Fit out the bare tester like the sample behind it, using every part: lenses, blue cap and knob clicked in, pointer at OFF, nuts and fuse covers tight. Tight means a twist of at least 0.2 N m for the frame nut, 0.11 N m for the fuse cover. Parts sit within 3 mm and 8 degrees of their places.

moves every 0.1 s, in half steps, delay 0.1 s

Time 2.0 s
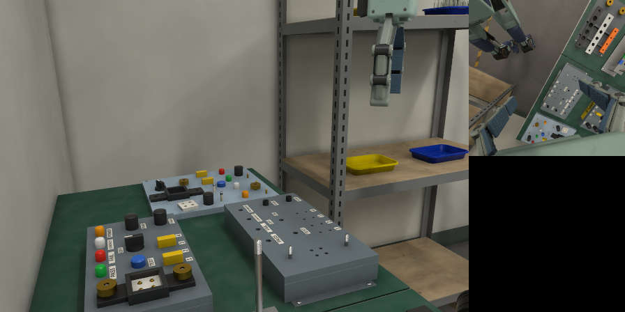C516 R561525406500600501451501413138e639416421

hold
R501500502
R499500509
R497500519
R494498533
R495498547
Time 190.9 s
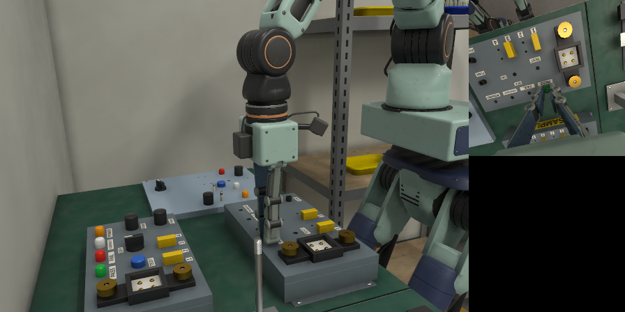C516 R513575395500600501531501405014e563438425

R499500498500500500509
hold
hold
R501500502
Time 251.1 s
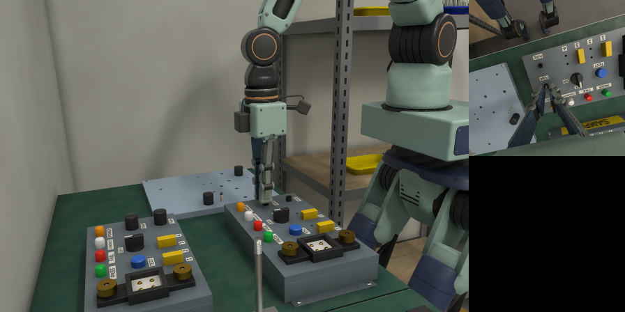C516 R514573432499600501531501405012e561429442

R496468506500500500505
R481472518
R467480535
R453490554
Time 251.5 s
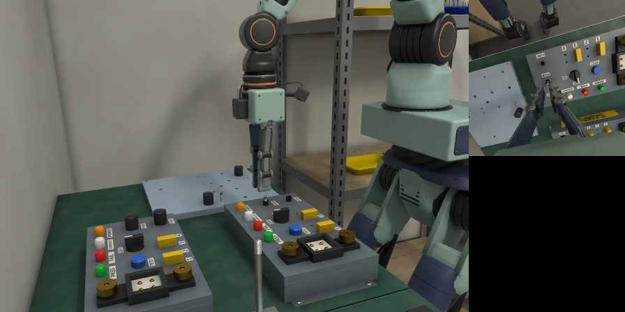C516 R512566434499600500532501405017e564427445

R441500567
R436512571
R437520569
R448524558
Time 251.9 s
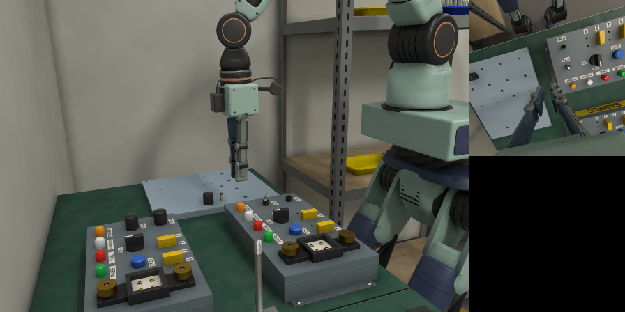C516 R500566447500600500531500405017e556429450

R463528541
R477528522
R486526512
R493520505
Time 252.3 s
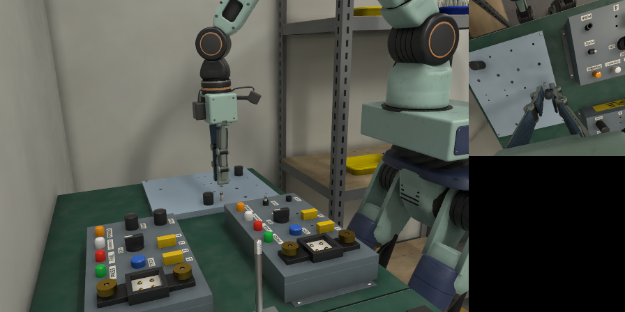C516 R491572457500600500531500405017e547435454

R499516503
R500510500
R502506499
hold
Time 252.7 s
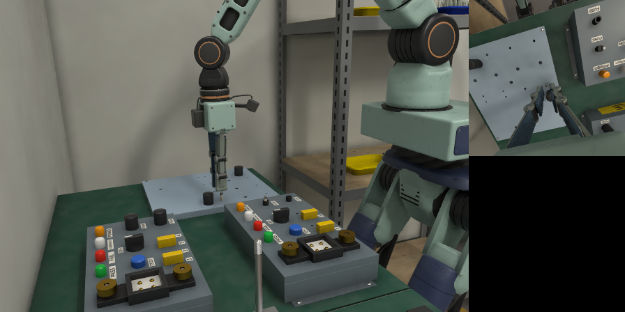C516 R490575458499600500531501405017e545437454

R500502500
hold
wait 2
R500504500
R498510501
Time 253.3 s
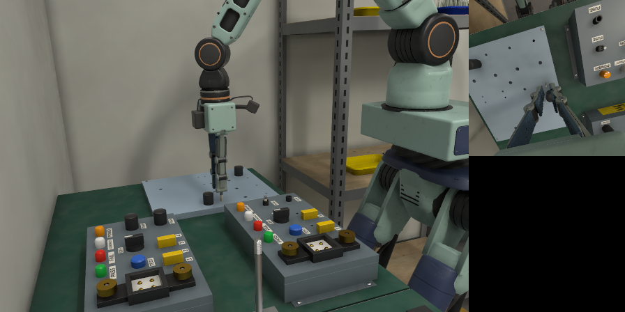C516 R490576458499600500531501405017e544437454

R497514499
R497516499
R500514500
R500510500
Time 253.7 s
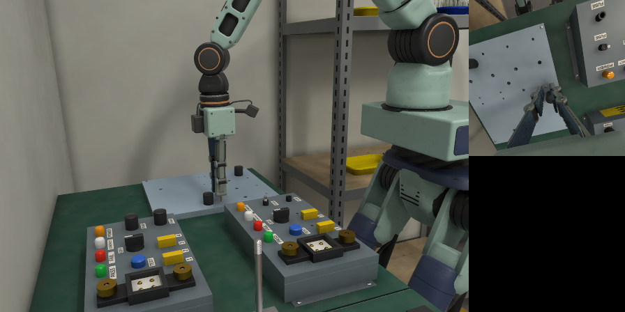C516 R490579457499600500531501405017e543439454

R500506500
hold
hold
hold
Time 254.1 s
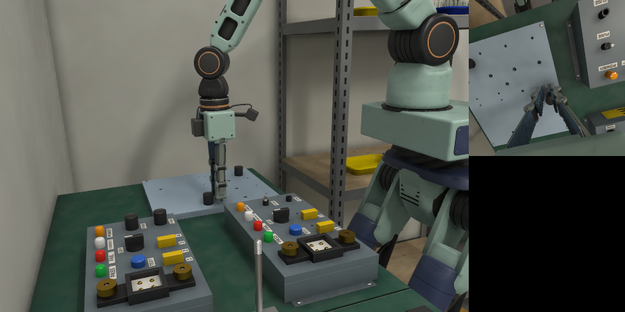C516 R490580457499600500531501405017e542440454

hold
R500500500500500500483
hold
hold
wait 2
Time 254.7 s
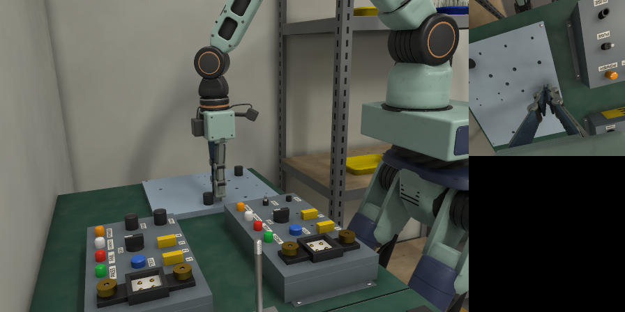C516 R490580457499600500531501405005e542440454

hold
hold
hold
R500492500
R500482500
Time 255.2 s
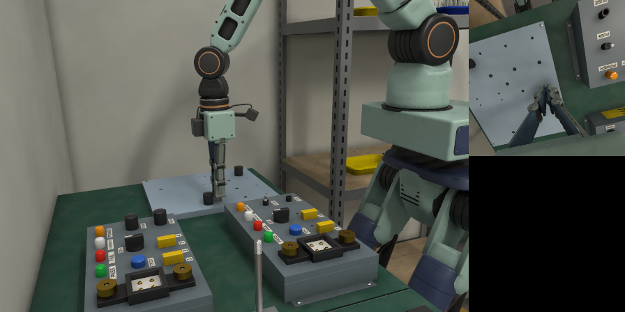C516 R490580457499600500531501405005e542440454

R502464499
R502450499
R507446495
R514450492
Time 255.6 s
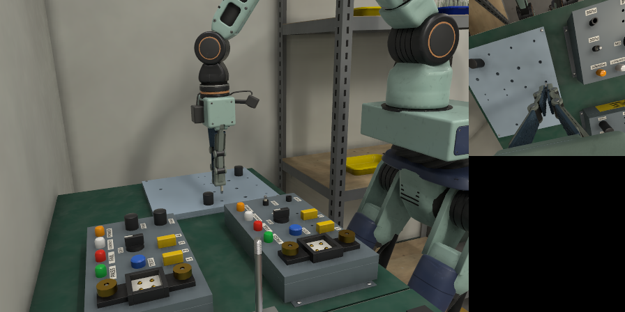C516 R490571457499600500531501405005e546436454

R536458481
R556464467
R575472457
R583482454
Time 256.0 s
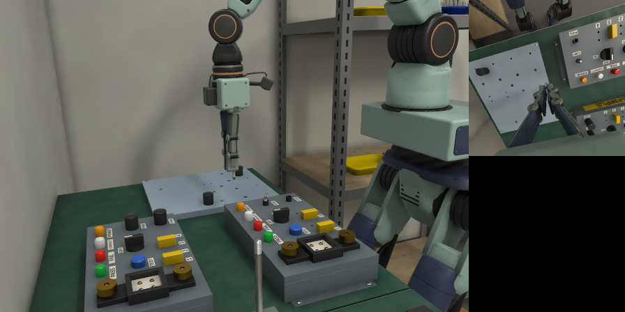C516 R499562452498600500531501405005e556428454

R585492448
R582498447
R574506455
R559510465
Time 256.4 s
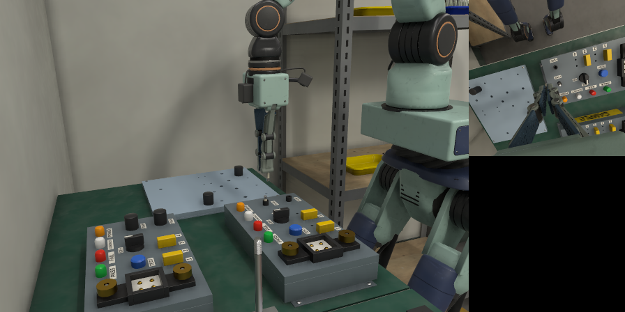C516 R518561441498600501531501405005e569422452

R540514477
R524516486
R512518493
R505516496e494508485
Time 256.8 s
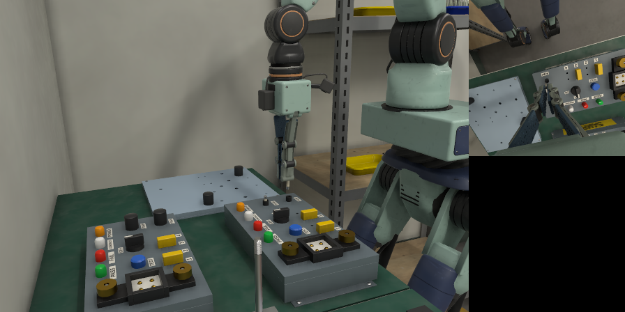C516 R526564436499600501531501405005e573421450

R502512499
R502508499
hold
hold
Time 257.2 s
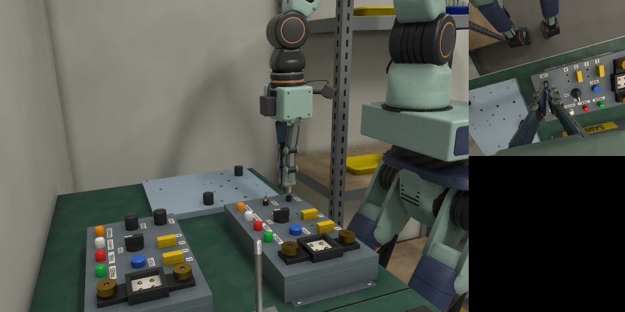C516 R526567436499600500531501405005e571422448

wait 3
R498502501
hold
R497504499
R498506501
R498508501
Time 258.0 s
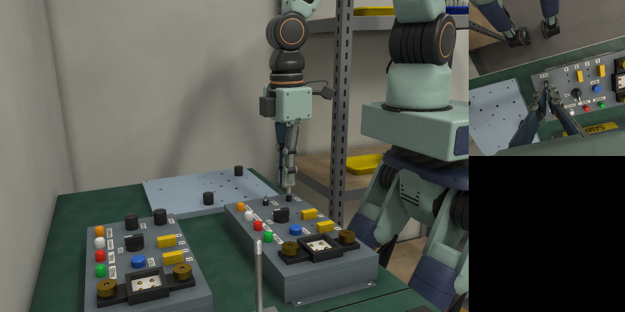C516 R526567436499600500531501405005e571423448

R500506500
R500504500
hold
hold
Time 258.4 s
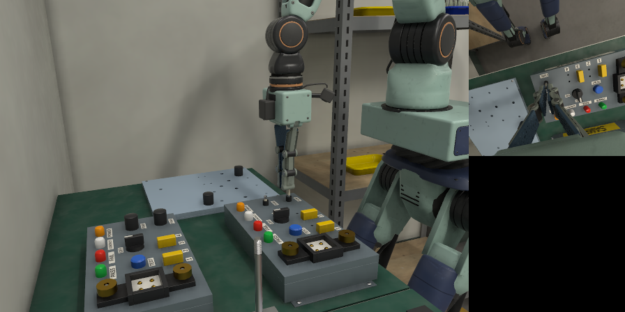C516 R526568436499600500531501405005e570423447

hold
R500504500
R498510501
R498514501
R499516498
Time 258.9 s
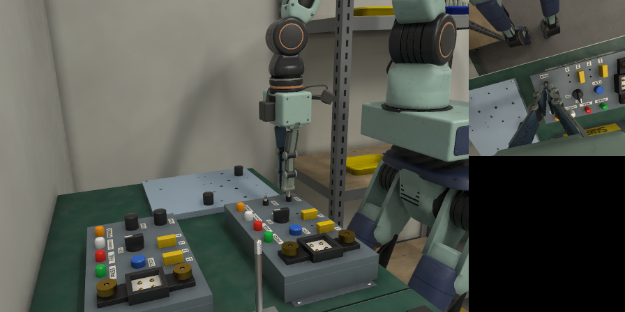C516 R526569436499600500531501405005e569424447

R500516500
R500514500
hold
R500502500
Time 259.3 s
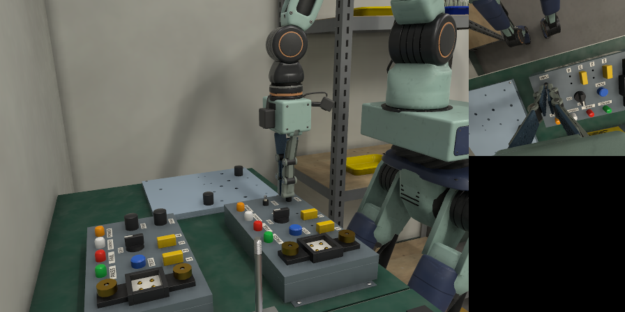C516 R526573436499600501531501405005e566425446

hold
hold
R500500500500500500514
R500500500500500500507
hold
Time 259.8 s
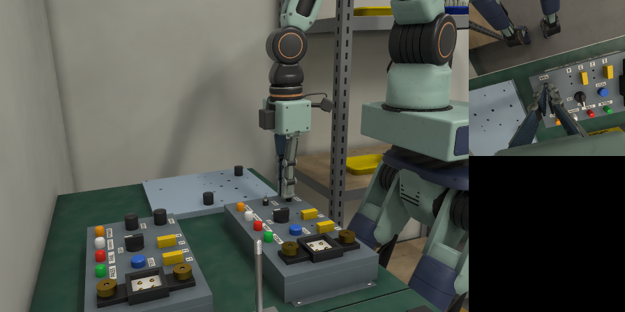C516 R525573436499600500531501405008e566426446

hold
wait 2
R500490500
R498480501500498500500
R493470505500494500500
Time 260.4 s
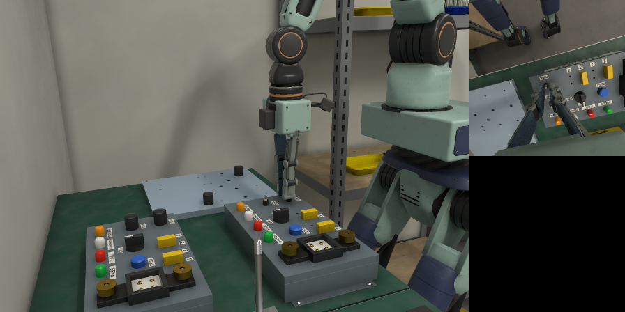C516 R525572436499600500531501405013e566425446

R484466509500488500524
R463468515500476500500
R438476523502466499500
R415488534502458499500
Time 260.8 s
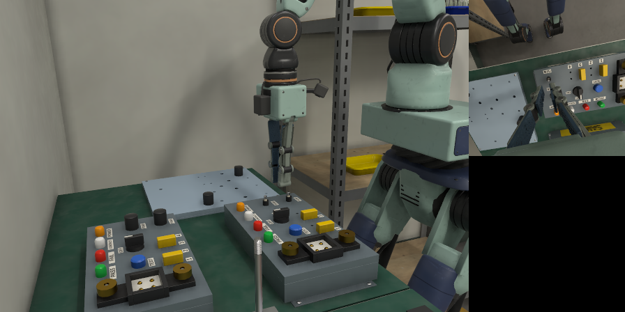C516 R522565438499600500541501409022e569423450

R402500542500452500500
R398510548500448500500
R401518549500448500500
R411526542499448503500
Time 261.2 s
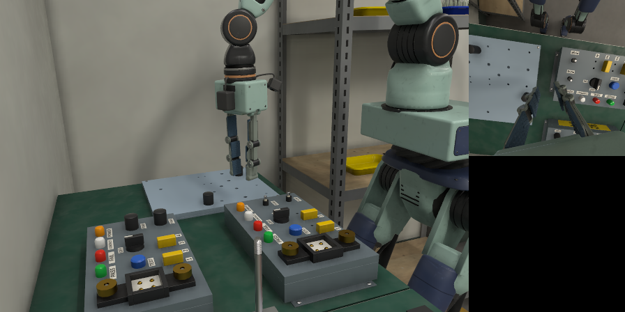C516 R502565447500600500570500428037e557428454

R427530534499448503500
R451530522501452502500
R468528511501456502500
R486524503499464503500
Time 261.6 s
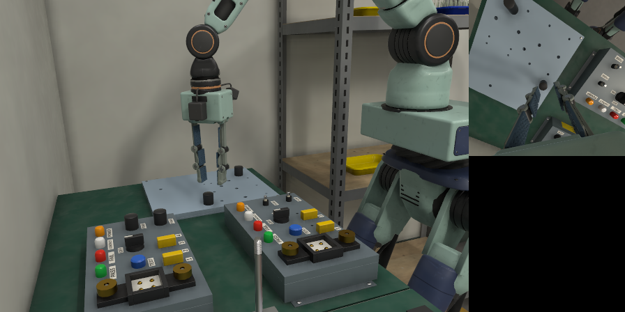C516 R486571455500600500592500460037e544436460

R494520500499472503500
R498514501501486502500
R499508498
R501504497
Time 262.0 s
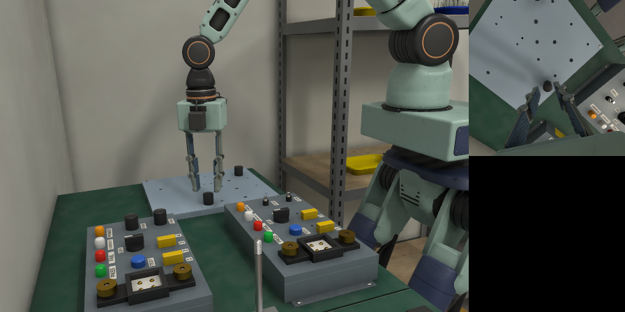C516 R484575456499600500598501480037e540439462

R502502499500500500500
hold
hold
hold
R500504500
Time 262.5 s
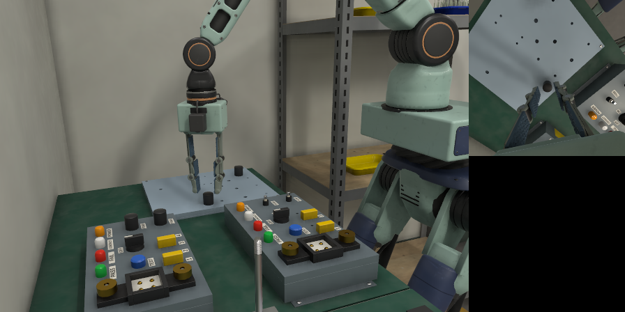C516 R484576456499600500598501480037e540439462

R502510499
R502514499
R502516499
R500514500
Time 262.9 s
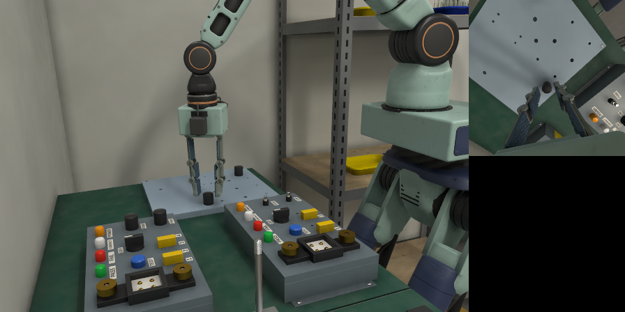C516 R484578455499600500598501480037e539440461

R500512500
hold
R500502500
hold
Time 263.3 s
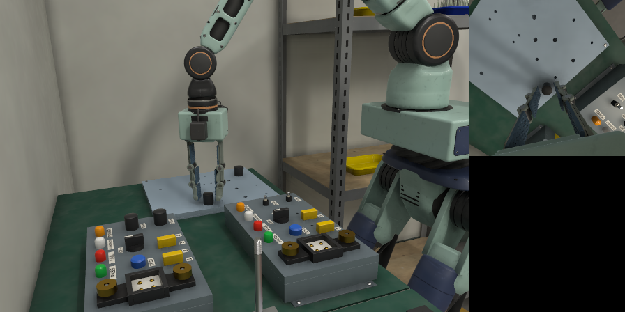C516 R484580455499600500598501480037e538442461

hold
hold
R501500502500500500463
hold
R500500500
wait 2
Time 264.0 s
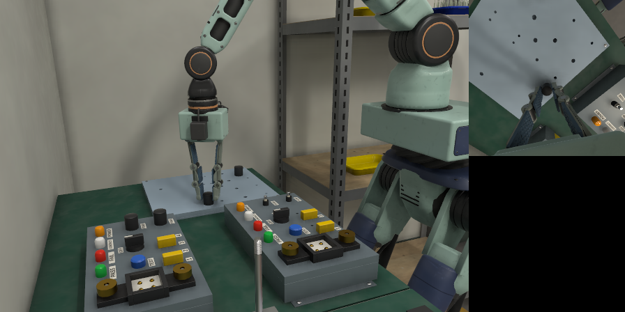C516 R484580456499600500598501480023e538442461

hold
hold
hold
R500492500500498500500
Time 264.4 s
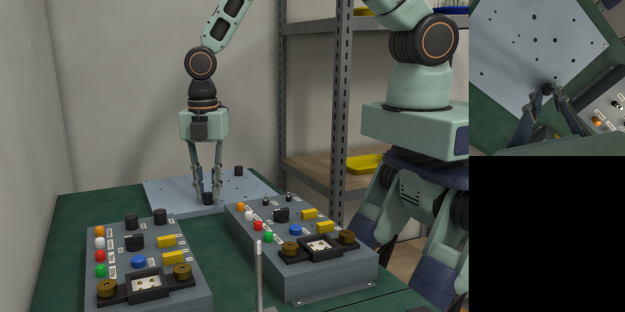C516 R484580456499600500598501480023e538442461

R500482500500490500500
R507468495500472500500
R517456489500452500500
R533450476500432500500
